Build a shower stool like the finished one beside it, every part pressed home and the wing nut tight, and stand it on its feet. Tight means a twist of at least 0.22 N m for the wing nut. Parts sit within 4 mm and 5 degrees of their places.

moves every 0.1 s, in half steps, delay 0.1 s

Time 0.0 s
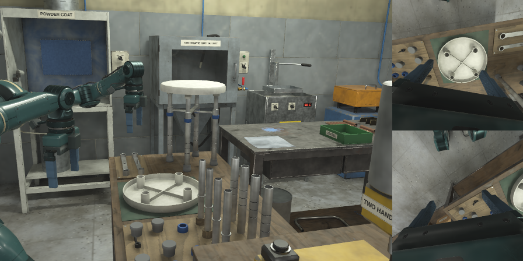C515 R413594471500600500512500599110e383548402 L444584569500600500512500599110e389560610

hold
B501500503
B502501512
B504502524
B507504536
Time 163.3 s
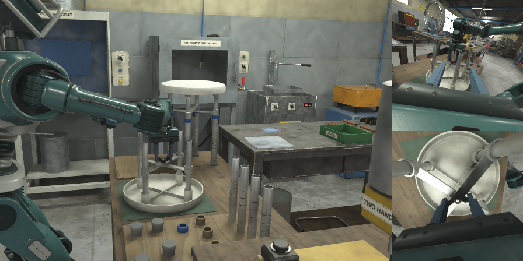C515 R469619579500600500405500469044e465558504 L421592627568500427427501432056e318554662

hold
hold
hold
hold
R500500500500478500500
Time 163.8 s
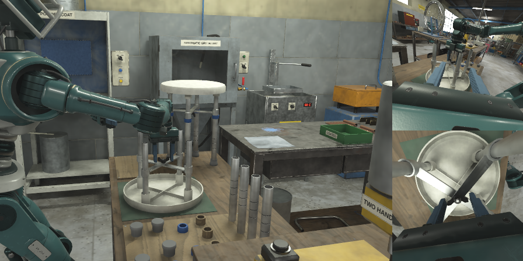C515 R469619579500600500405500469054e465558504 L421592627568500427427501432056e318554662

R500500500500452500500e501488502
R500500500498426501500
R500500500500406500500
R500502500501396502500
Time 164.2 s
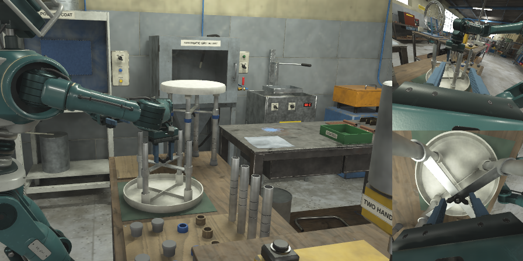C515 R469619579500600499425499434054e465556505 L421591627568500427427501432056e318554662

R500500500500394500500
R500500500500394500500
R499500498500394500500
R502500499500394500500
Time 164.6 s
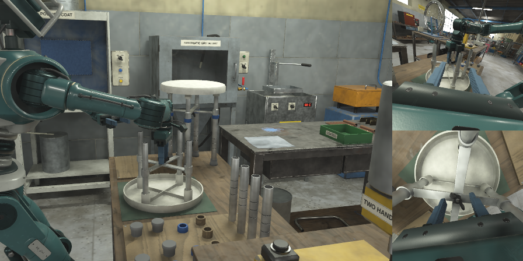C515 R470619579500600499493499400054e466555505 L421592627568500427427501432056e318554662

R500498500500394500500
R500500500500394500500
R500500500500394500500
R500500500501394502500
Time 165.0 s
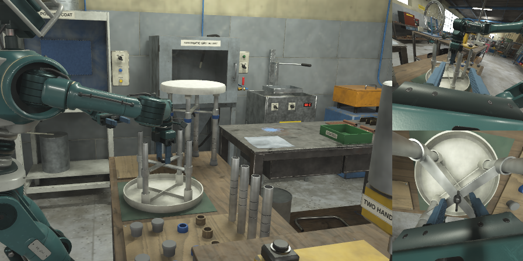C515 R470619579500600499566499425054e466553505 L421592627568500427427501432056e318554662

R500498500501394502500
R500500500500394500500
R500500500500398500500
R500500500500416500500
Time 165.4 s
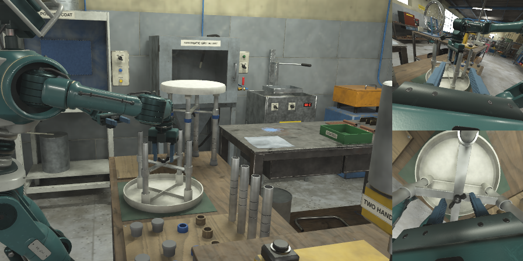C515 R470619579500600500600500493054e466552505 L421591627568500427427501432056e318554662

R500500500500440500500
R500500500500468500500
R501500502500488500500
hold
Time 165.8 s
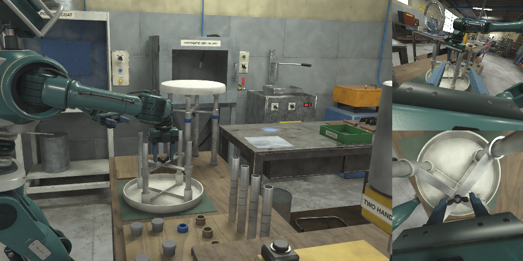C515 R470619579500600500595500531054e466551505 L421592627568500427427501432056e318554662

R500500500
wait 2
R500500500500500500460
R500500500500500500460
R500500500500500500460
R500500500500500500460
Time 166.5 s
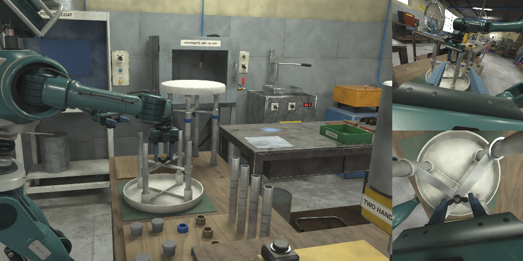C515 R470619579500600500595500531045e466551505 L421592627568500427427501432056e318554662

R500500500500500500490
R500500500500500500490
R500500500500500500490
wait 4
R500500500500504500500
R500502500500520500500
R500502500500540500500
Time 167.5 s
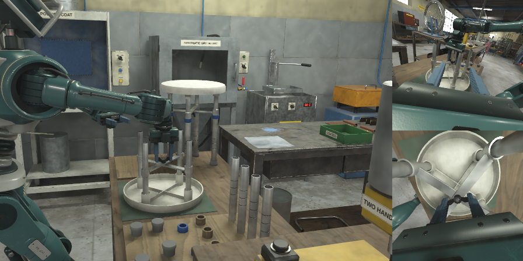C515 R470619579500600500596500528044e466551505 L421592627568500427427501432056e318554662

R500502500500564500500e501498502
R500500500500584500500
R498500501500592500500
R500500500500590500500
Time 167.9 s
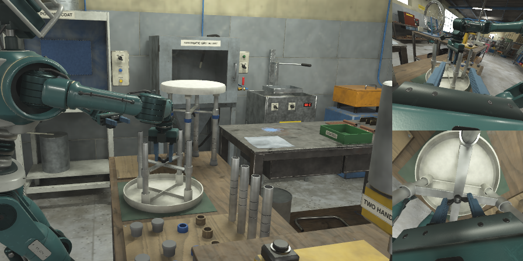C515 R470619579500600500597500478044e467551505 L421592627568500427427501432056e318554662

R499500498500576500500
R499500498500556500500
R499500498500530500500
R500500500500512500500
